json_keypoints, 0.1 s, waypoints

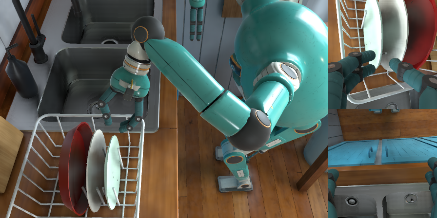R 320 -62 1056, 0 0 -100, 0 100 0, 126, tips 0 -75 146, 12 74 147, -12 74 147. L 537 426 1136, 35 42 -84, 94 -16 31, 20, tips 0 19 145, 12 -18 146, -12 -18 146. Camera 411 857 1775, 1 -60 -80, -100 -2 0
{"right": {"points": [320.2, -61.7, 1176.4, 320.1, -134.6, 1056.4, 320.3, 11.5, 1056.5], "thumb": [0.0, -74.9, 145.6], "index": [11.5, 73.6, 146.7], "middle": [-11.5, 73.6, 146.7]}, "left": {"points": [495.8, 374.9, 1236.2, 556.1, 422.4, 1141.9, 518.8, 428.8, 1129.6], "thumb": [0.0, 18.9, 145.5], "index": [11.5, -18.1, 146.3], "middle": [-11.5, -17.7, 146.2]}}

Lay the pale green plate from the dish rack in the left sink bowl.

{"right": {"points": [320.3, -62.0, 1176.4, 320.3, -134.9, 1056.3, 320.4, 11.2, 1056.4]}, "left": {"points": [493.3, 385.1, 1239.2, 555.0, 433.2, 1146.0, 517.8, 440.7, 1133.8], "thumb": [0.0, 18.6, 145.6], "index": [11.5, -18.3, 146.4], "middle": [-11.5, -17.6, 146.1]}}
